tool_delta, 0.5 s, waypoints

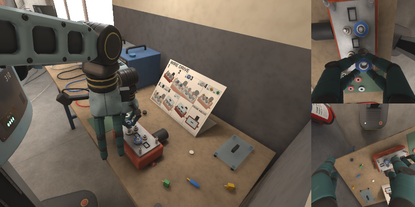R -99 305 291, 0 100 0, -30 0 96, 112, tips 19 -66 131, 19 66 131, -19 66 131, -19 -66 131. L -92 493 532, -1 100 1, -82 -1 -57, 6, tips 20 11 129, 19 -11 129, -19 -14 130, -19 15 130. Base. Camera 1456, 3 58 81, 100 -6 0

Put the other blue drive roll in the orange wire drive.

R500500500 L501500524500501500494t499489496i500519490m500520491r500478490
